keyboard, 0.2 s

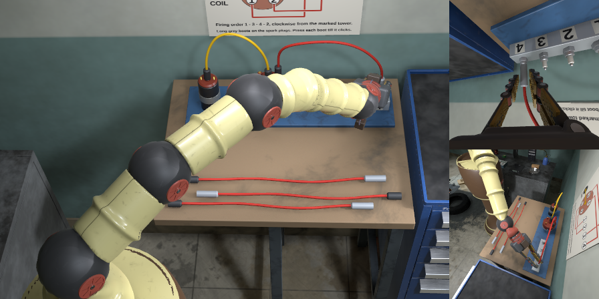R 320 1412 1286, 32 59 74, -92 0 40, 25. Camera 2455, -6 79 61, 100 7 0

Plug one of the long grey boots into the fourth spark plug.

> a1 z2
